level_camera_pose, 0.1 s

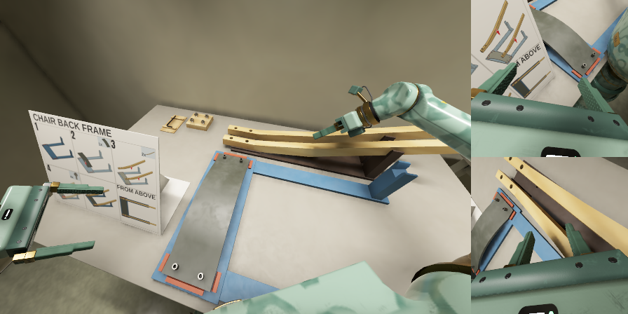R 302 364 426, -56 78 29, 74 31 59, 56. L -311 340 129, 74 61 31, 30 11 -95, 110. Base. Head -14 49. Camera 512, 0 75 66, 100 0 0
R576591357444578529574531559056 L422585282574561531530511405110 B500500500 E500500

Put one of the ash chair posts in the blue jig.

R578592355451585519557514581056
